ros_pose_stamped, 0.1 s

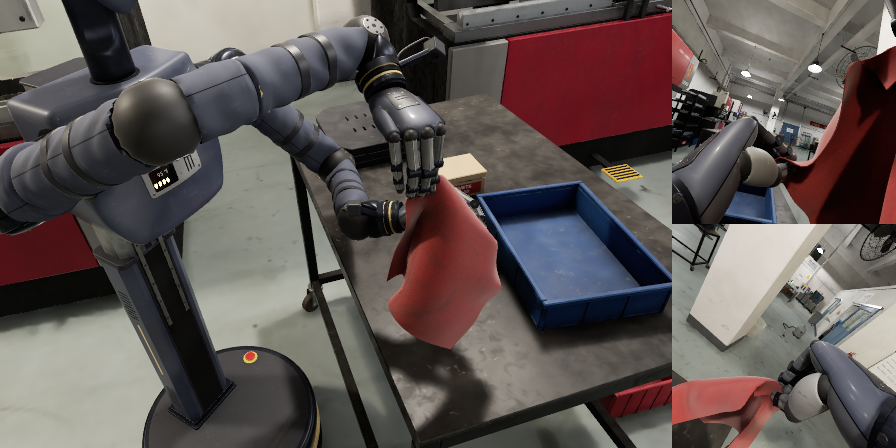R 593 55 1241, 26 -21 -94, 78 -53 33, 0, tips 17 32 123, 19 47 124, 4 45 125, -12 47 122, -27 49 109. L 631 179 1096, 97 -16 -20, -26 -71 -65, 0, tips 15 -38 125, 25 -50 126, 3 -48 126, -13 -47 121, -27 -49 110. Camera 810 -461 1616, -46 64 -61, 84 54 -8
right_pose: {position: {x: 0.5932, y: 0.0554, z: 1.2409}, orientation: {x: 0.872, y: 0.459, z: 0.068, w: 0.155}}
right_gripper: {position: 0.0000}
right_thumb: {thumb_x: 0.0173, thumb_y: 0.0317, thumb_z: 0.1231}
right_index: {index_x: 0.0190, index_y: 0.0472, index_z: 0.1244}
right_middle: {middle_x: 0.0039, middle_y: 0.0445, middle_z: 0.1246}
right_ring: {ring_x: -0.0124, ring_y: 0.0474, ring_z: 0.1220}
right_little: {little_x: -0.0271, little_y: 0.0490, little_z: 0.1094}
left_pose: {position: {x: 0.6315, y: 0.1794, z: 1.0956}, orientation: {x: -0.700, y: 0.336, z: -0.606, w: 0.175}}
left_gripper: {position: 0.0000}
left_thumb: {thumb_x: 0.0154, thumb_y: -0.0381, thumb_z: 0.1254}
left_index: {index_x: 0.0246, index_y: -0.0501, index_z: 0.1256}
left_middle: {middle_x: 0.0026, middle_y: -0.0481, middle_z: 0.1261}
left_ring: {ring_x: -0.0127, ring_y: -0.0471, ring_z: 0.1214}
left_little: {little_x: -0.0271, little_y: -0.0493, little_z: 0.1095}

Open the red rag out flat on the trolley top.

right_pose: {position: {x: 0.5968, y: 0.0480, z: 1.2408}, orientation: {x: 0.872, y: 0.456, z: 0.070, w: 0.160}}
right_gripper: {position: 0.0001}
right_thumb: {thumb_x: 0.0163, thumb_y: 0.0445, thumb_z: 0.1191}
right_index: {index_x: 0.0193, index_y: 0.0373, index_z: 0.1210}
right_middle: {middle_x: 0.0044, middle_y: 0.0414, middle_z: 0.1228}
right_ring: {ring_x: -0.0124, ring_y: 0.0473, ring_z: 0.1220}
right_little: {little_x: -0.0272, little_y: 0.0498, little_z: 0.1094}
left_pose: {position: {x: 0.6457, y: 0.1810, z: 1.1036}, orientation: {x: -0.680, y: 0.408, z: -0.585, w: 0.170}}
left_thumb: {thumb_x: 0.0169, thumb_y: -0.0616, thumb_z: 0.1162}
left_index: {index_x: 0.0200, index_y: -0.0377, index_z: 0.1205}
left_middle: {middle_x: 0.0042, middle_y: -0.0411, middle_z: 0.1217}
left_ring: {ring_x: -0.0127, ring_y: -0.0471, ring_z: 0.1211}
left_little: {little_x: -0.0271, little_y: -0.0492, little_z: 0.1095}
